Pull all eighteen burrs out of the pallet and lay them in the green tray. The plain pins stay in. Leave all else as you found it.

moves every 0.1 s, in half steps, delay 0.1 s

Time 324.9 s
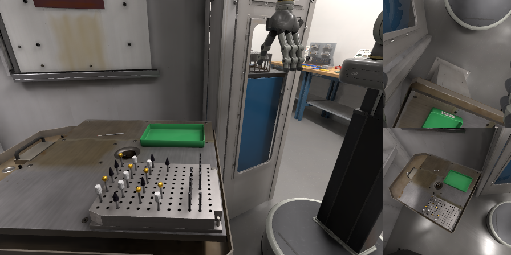C525 R582524453500600500536500407152t500408676i530590678m500590678r470590678e654395421

hold
B505500501
B518500504
B534500508
B545500511
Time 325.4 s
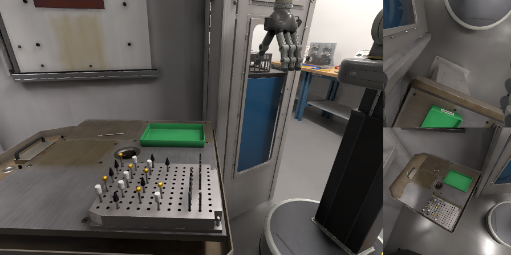C525 R578524451500600500537500407152t500408676i530590678m500590678r470590678e651395420

B549501512
B544501511
B532500507
B516500502
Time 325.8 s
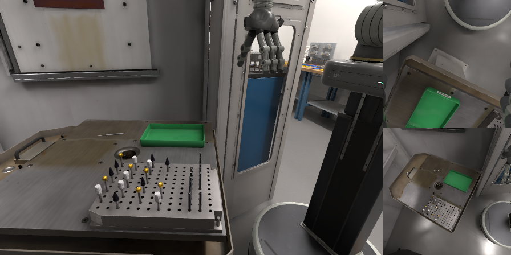C525 R557524440500600501540500408152t500408676i530590678m500590678r470590678e632395412

hold
hold
hold
hold
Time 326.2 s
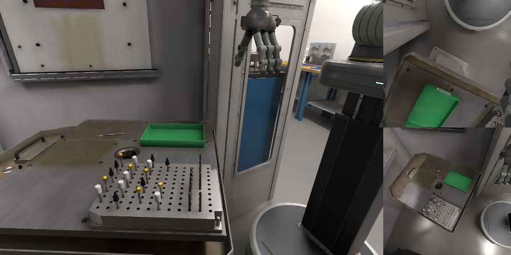C525 R556524439500600500540500408152t500408676i530590678m500590678r470590678e628395410

hold
hold
hold
hold
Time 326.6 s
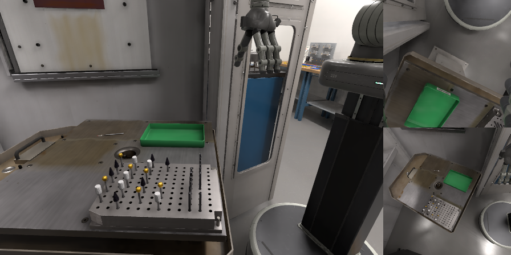C525 R556524439500600500540500408152t500408676i530590678m500590678r470590678e629395410

Ri500502499r500502499
Ri500509496r500509496
Ri500517491r500517491
Ri500523488r500523488
Ri500520488r500520488
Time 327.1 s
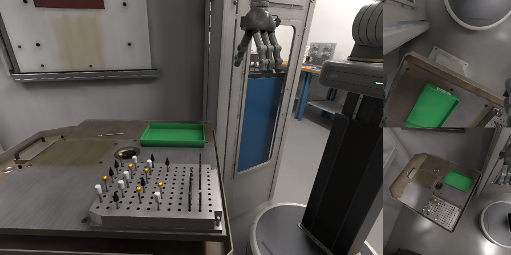C525 R556524439500600500540500408152t500408676i530598675m500590678r470598675e629395410

Ri500516489r500516489
Ri500511491r500511491
hold
Ri500505496r500505496
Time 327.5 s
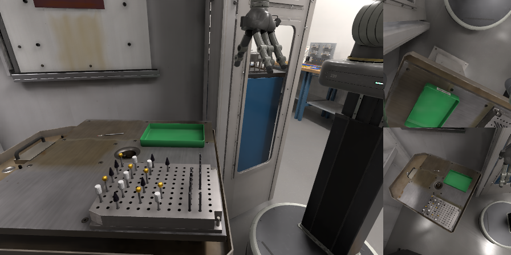C525 R556524439500600500540500408152t500407676i530619662m500590678r470619662e629395410

R493502495500504500500t500507500i500503497m500494500r500503497
R478506484497512497500t500512500m500488500
R461512471496520494500t500511500m500489500
R444516461494528494500t500510499m500490499
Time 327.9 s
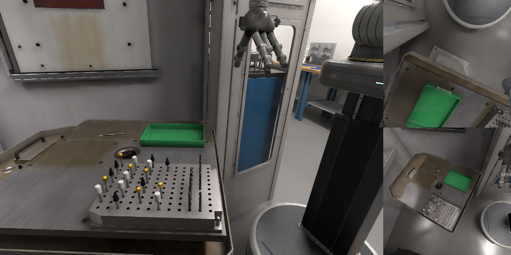C525 R554525438501600500536499407147t500413677i530624657m500584679r470624657e626395409

R435520456492534493500t500508499m500490499
R433522455492536493500t500507500m500489500
R433522455492536493500t500506500m500488500
R434522453490536492500t500507500m500488500
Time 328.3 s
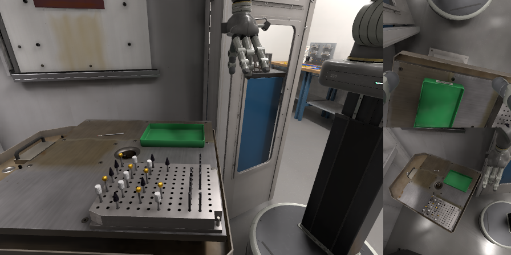C525 R540529428506600494512493401123t500424676i530625657m500570678r470625657e608399404

R435522451490536492500t500507500m500488500
R433524450492536493500t500508500m500488500
R433524450491534495500t500508499m500488500
R431522450491534495500t500509500m500488500
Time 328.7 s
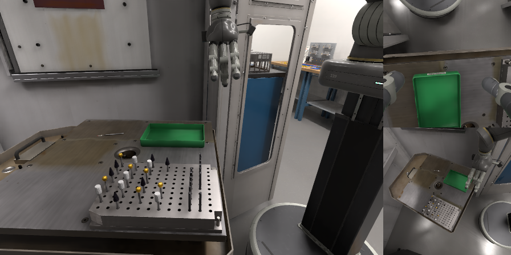C525 R526534417511598486484487402101t500431676i530625657m500556678r470625657e592405400

R433520450492536493500t500509500m500488500e442538477
R434522453492536493500t500510500m500488500e444540478
R436522454491536495500t500510500m500488500e448540484
R435522456489536494500t500510500m500488500e452540487
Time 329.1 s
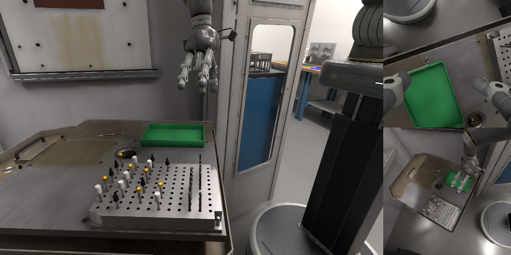C525 R511539406512597477457484411078t500441676i530625657m500542678r470625657e578414395

R435522456489536494500t500510500m500488500
R434526453492536493500t500511500m500488500
R437526452492536493500t500512500m500495500
R437524452491538495500t500512500m500495500
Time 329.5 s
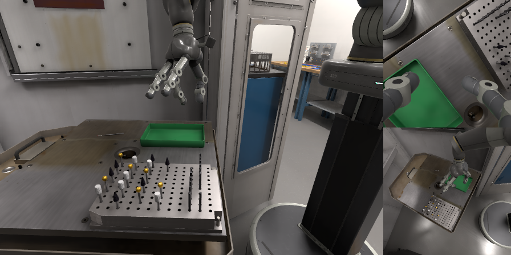C525 R499543397510595469437482425056t500451676i530625657m500530678r470625657e567424392

R436522454491538495500t500512500m500497500
R436524454491536495500t500513500
R436526454491536495500t500513500e466548482
R436526454491536495500t500505499i500498501m500492498r500499501
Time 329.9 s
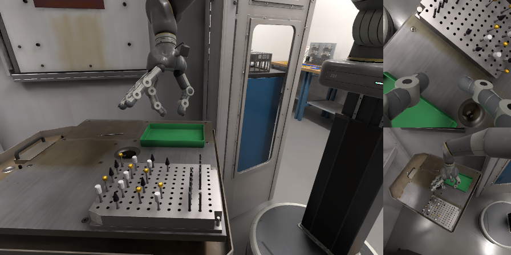C525 R483549385506592460415484449034t500465676i530625657m500523678r470625657e559434389

R437526452491536495500t500502500i500500501m500499500r500500501
R436524454492538493500t500504499m500495499
R433524455492538493500t500512496i500497503m500487495r500495504
R435528456491536495500t500501500i500501500m500502500r500499500
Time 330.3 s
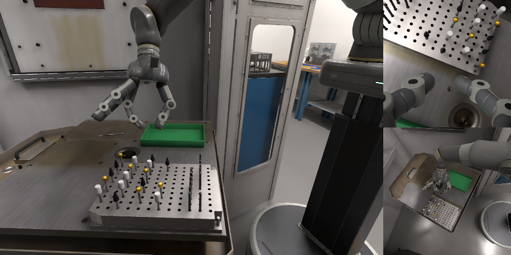C525 R469555374501589454404488475024t500472676i530624657m500520677r470625657e552446385

R441528462491534497500t500500501m500506502r500502498
R454522473492528497500t500497502m500510503r500503497
R470514483496518499500
R486506493r500505496
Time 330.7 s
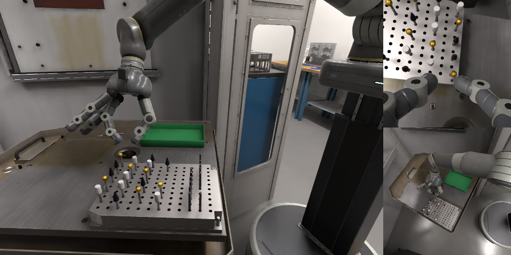C525 R456561365494587450400493500022t500475676i530625657m500521678r470620661e547457383

Rr500505496
R499498502499502502500
Rr500504496
hold
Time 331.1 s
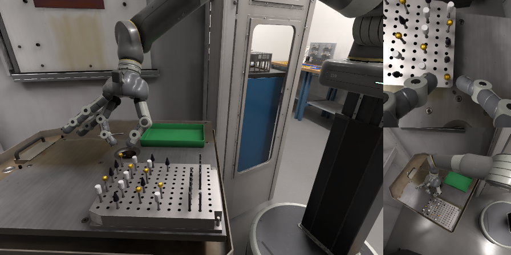C525 R454562364492586450400493503024t500475676i530625657m500522678r470622659e547458383

R499508497
R494530492e493526491
R491546488t500505500m500495500
R495546490
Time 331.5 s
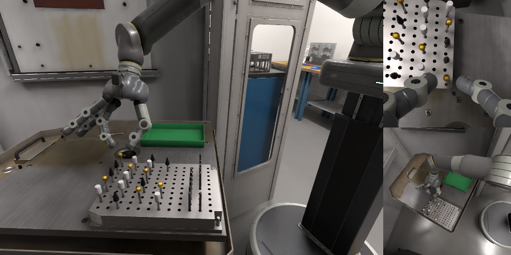C525 R454565363492586450400492504024t500475676i530625657m500522678r470624657e546461382

R498534495t500505500
R501522498t500505500m500495500
R501514498t500505500m500495500
R500506500t500505500m500495500
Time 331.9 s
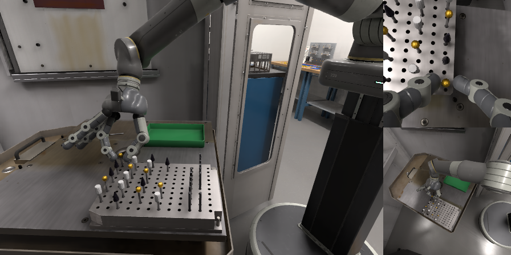C525 R453573362492586450400493503014t500480676i530625657m500517678r470625657e544466382

Rt500505500m500495500
R500500500t500505500m500495500
R500496500t500505500m500495500
R500482500t500501499m500499499
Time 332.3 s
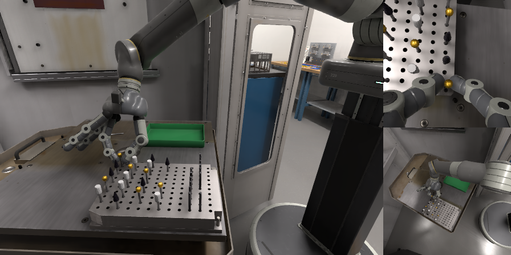C525 R453574362492586450400492504003t500485676i530625657m500512678r470625657e544467382

R500460500502500501500t500504498i500498502m500493497r500498502
R502430501508500501500t500507496i500494505m500488494r500493506
R500424500511500500500t500509496i500493506m500485493
R501452498i500492506r500492506
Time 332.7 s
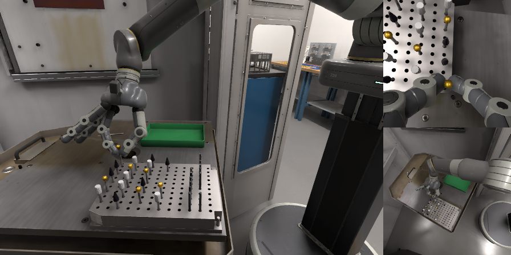C525 R453565362491587452400492503001t500487676i530623658m500510678r470623659e546461381

Ri500492506r500492506
Ri500492506r500492506
Ri500492505r500492505
R502498507504502499500i500492505r500492505
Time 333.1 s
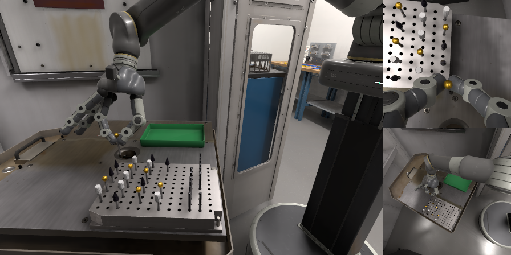C525 R453559362491589454400492503000t500487675i530614666m500510677r470613666e548457380

R506496525513502500500i500492505r500492505
R511496546520502503500i500492505r500492505
R514500569530504504500i500492505r500492505e520480469
R517504578537506505500e523486459
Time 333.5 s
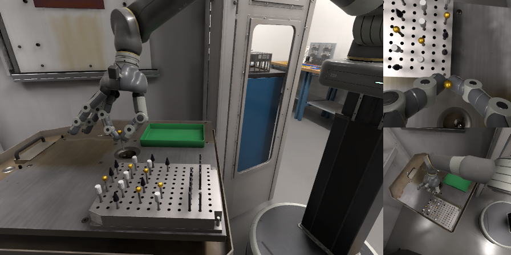C525 R454559368490592462400491504000t500487675i530604672m500510677r470604672e550455378

R518510581539506503500e522492457
R520514581539506503500e520498456
R520516581539506503500
R518522579539506503500
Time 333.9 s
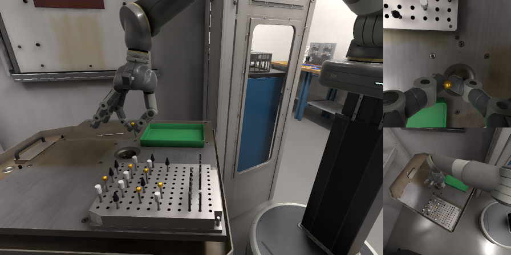C525 R457561383486598486401487505000t500487675i530599675m500510677r470598675e554452369

R516526580539506503500
R514528579539506503500
R514528579541506504500
R513532577540504506500
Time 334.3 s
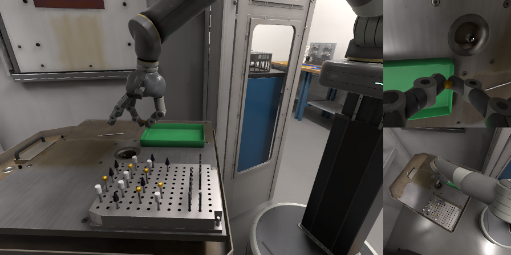C525 R461567404484597517402482506000t500487675i530599675m500510677r470598675e556457361

R514536573538504505500e506576449
R514536567537506505500e507582451
R513530553531504503500e506570466
R509520535521502501500e504550478
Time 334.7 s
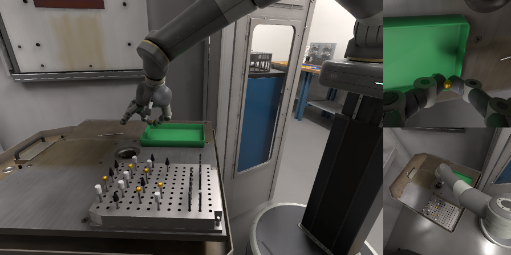C525 R464574421482588544403478504000t500487675i530599675m500510677r470598675e558471351

R503510516
hold
hold
hold
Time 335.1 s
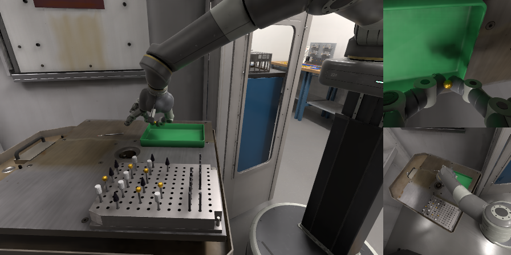C525 R465576426482584552403477503000t500487675i530599675m500510677r470598675e558478348

R502518501508502501500
R503534499515504501500t500507497m500490496
R503536497511502500500t500502499m500497499
R503522499t500499500m500501500
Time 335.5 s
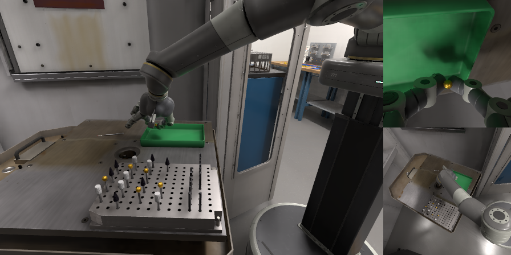C525 R466580426482581556403476504000t500487675i530599675m500510677r470598675e559484346

R503510503t500498500m500502500
R500498500498500499500t500497500m500503500
R500476494492500499500t500496500m500504500
R503452486484498498500t500490500i500513492m500510500r500513492
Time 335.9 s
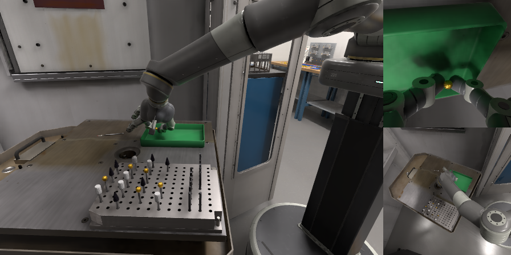C525 R466583426483580557403477503004t500485676i530599675m500512678r470598675e559487346

R506442470473496499500i500519488r500516490
R506444453465494498500i500519487r500516490
R508452441462494495500t500497500i500513490r500515489e505402540
R508462435462494495500i500509492r500512491
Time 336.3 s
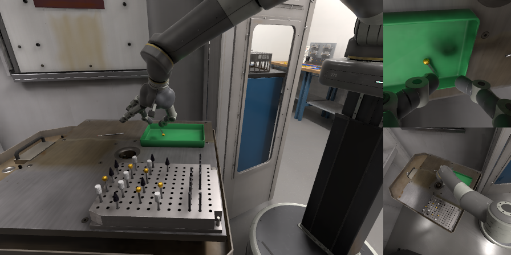C525 R467572419482589541403478504022t500476676i530615665m500521678r470612667e559467351

R510470429462496495500
R511474428462496495500i500504497r500505496
R511480428462494495500i500502498
R511486428461494497500
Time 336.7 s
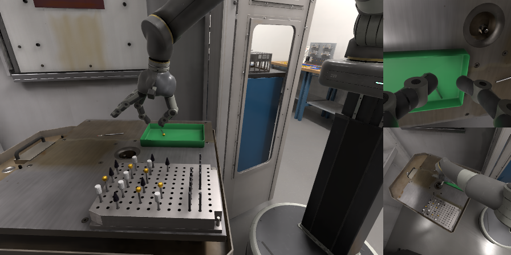C525 R469565403484598514402483506023t500476676i530624658m500522678r470624658e561450359

R509490429461496497500
R510494425462496495500i500504496e494480540
R509498422462494495500i500505496e491488537
R509504422461494497500e486494538
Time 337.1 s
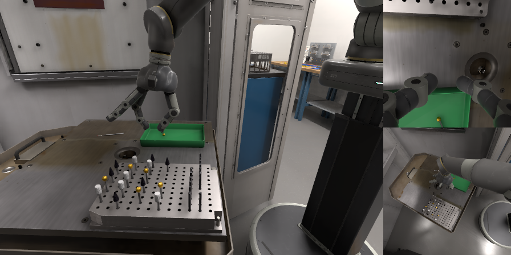C525 R471562386486598486401487506023t500476676i530620661m500522678r470624658e560442368

R506508424461494497500i500504496
R507512428463494497500i500501499
R504514442469496497500
R504514459478498496500
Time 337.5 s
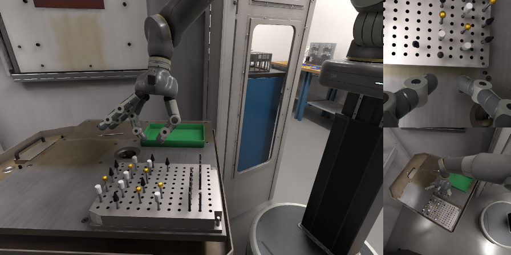C525 R473563369490591460401490504023t500476676i530624657m500522678r470624658e557442376

R503510480488498498500
R502504494494500500500
hold
hold
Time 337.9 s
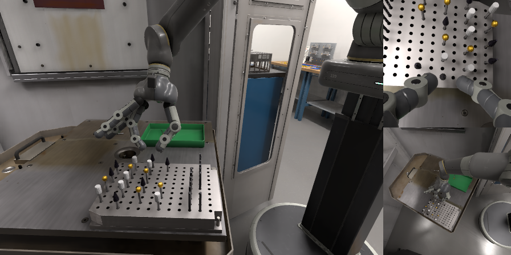C525 R474565363491586450400492503023t500476676i530624657m500522678r470624658e555444379

R501522492
R501542485t500504500m500496500
R500544487t500505500
R500534494m500496500
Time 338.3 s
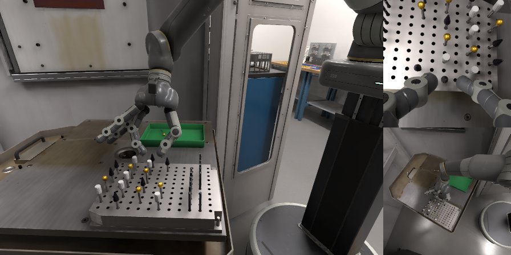C525 R474569362491586450400492504023t500476676i530624657m500522678r470624658e554447378

R501522496t500505500m500495500
R503512499t500504500
R502506501t500504500m500495500
Rt500504500m500495500
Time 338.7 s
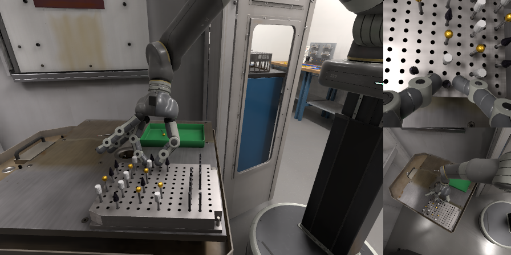C525 R474575361491586450400492504011t500482676i530624657m500516678r470624658e552450378

Rt500504500m500495500
R500498500t500501500m500499500
R500486500t500503499i500498502m500495498r500499501
R502468501i500493506m500495497r500495504
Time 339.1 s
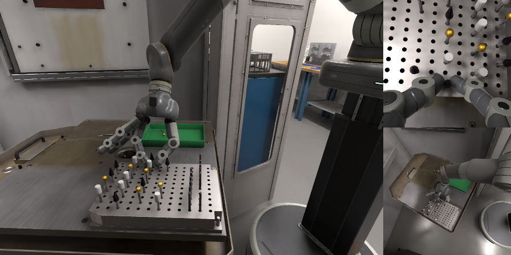C525 R474575361491586450400492504004t500485676i530624657m500512678r470624658e552450378

R503436499506500500500t500505498m500493497r500492506e528462482
R501414496511500500500i500492506r500492506e537452473
R501438496509500499500i500492506r500492506
R500480500t500505498i500492506m500493498r500492505
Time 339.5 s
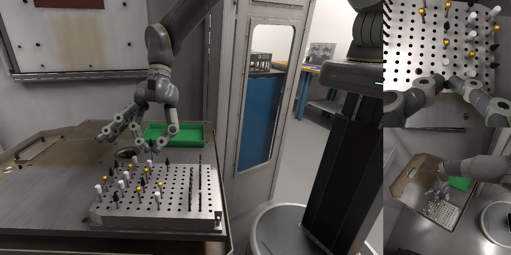C525 R474563361491588453400492504001t500486675i530618663m500511677r470617663e557442375

Rt500506498i500492505m500491497r500492505
Rt500503499i500492505m500495499r500492505
R501498503i500495503r500492505
R499498521508500501500i500495503
